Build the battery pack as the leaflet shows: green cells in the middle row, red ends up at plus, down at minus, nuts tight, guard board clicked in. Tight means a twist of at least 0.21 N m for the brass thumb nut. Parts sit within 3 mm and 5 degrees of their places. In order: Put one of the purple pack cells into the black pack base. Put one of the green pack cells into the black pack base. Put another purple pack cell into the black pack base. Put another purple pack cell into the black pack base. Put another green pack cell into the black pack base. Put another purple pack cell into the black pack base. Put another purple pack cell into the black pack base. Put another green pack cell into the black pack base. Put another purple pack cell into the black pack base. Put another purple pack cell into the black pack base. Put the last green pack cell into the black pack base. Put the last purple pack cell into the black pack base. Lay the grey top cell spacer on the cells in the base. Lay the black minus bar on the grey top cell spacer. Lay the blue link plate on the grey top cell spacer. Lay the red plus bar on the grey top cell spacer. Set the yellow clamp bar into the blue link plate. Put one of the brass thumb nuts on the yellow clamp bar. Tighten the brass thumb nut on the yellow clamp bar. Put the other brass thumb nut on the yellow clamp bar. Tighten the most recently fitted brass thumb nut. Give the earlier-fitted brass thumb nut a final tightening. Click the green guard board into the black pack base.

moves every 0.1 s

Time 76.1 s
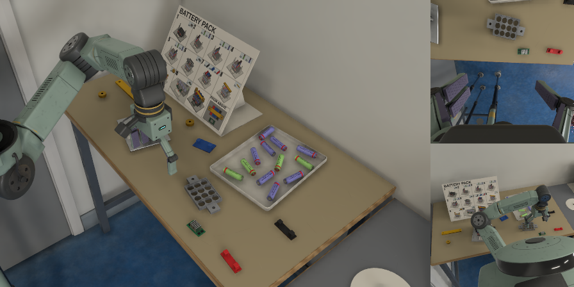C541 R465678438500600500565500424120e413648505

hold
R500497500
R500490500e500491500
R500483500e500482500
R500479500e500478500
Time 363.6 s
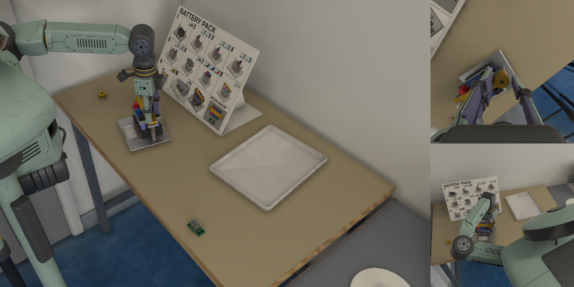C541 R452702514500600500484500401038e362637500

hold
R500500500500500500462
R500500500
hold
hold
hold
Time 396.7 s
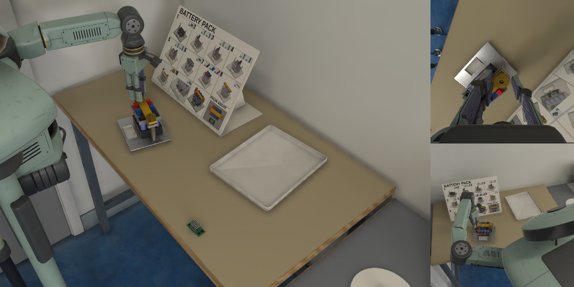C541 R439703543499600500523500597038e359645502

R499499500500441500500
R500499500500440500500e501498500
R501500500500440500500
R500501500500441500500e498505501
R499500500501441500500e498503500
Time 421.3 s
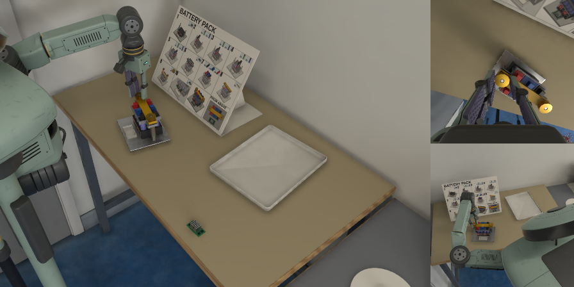C541 R439702542499600500585501448028e359656505

hold
R501500500500500500514
R501500500500500500510
hold
hold
hold
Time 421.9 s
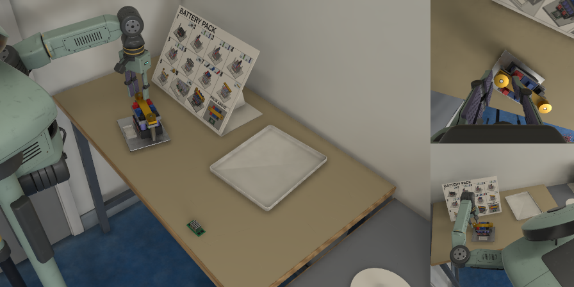C541 R439702542499600500585501448038e359656505

R499495500500499500500
R500490500500496500500
R501487498500487500500
R502488495500477500500
R503492493500465500500
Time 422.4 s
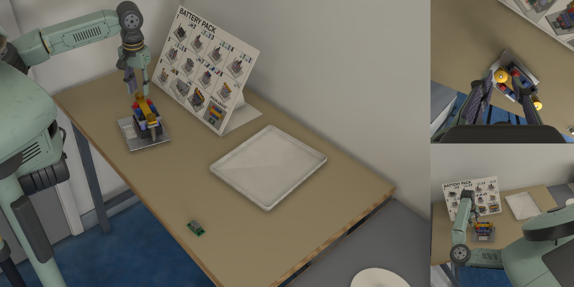C541 R440698541499600500594501465038e359653504

R504497492500457500500
R504500491500452500500
R504500490500452500500
R504500489500452499500
R504500490500452500500e499483494
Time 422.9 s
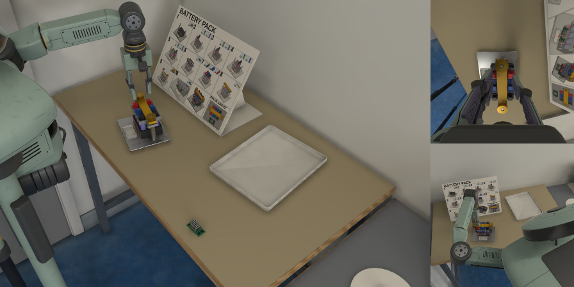C541 R442697536500600500589500547038e359647502

R504500490500451500500
R504499490500451500500
R504500490500451500500e500498499
R504499491500452499500e500501500
R504500491500451499500e500497499
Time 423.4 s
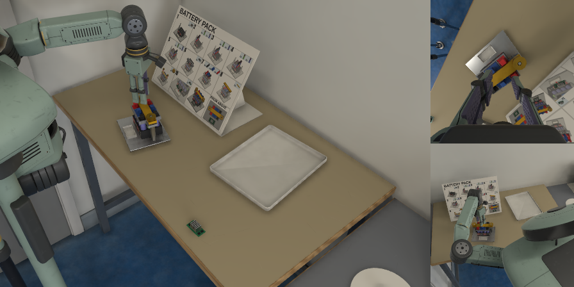C541 R444697531500600500518500598038e359641500

R504499491500452500500e500500500
R504500490500452500500e501499500
R504501490500451500500e501504502
R504500491500451500500e501500501
R504500491500451500500e501501501
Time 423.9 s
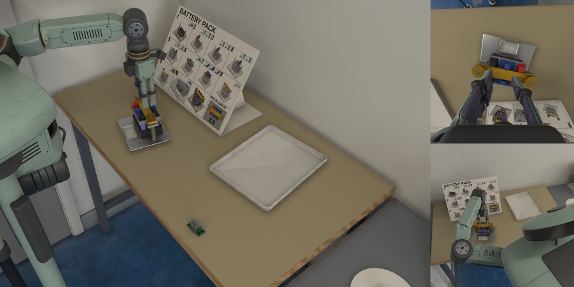C541 R446697526500600500434500575038e360641501

R504499491500452500500e501501501
R505500490500452500500e502500501
R504500490500452500500e502501501
R504500491500451500500e501496499
R504500491499451500500e502502502
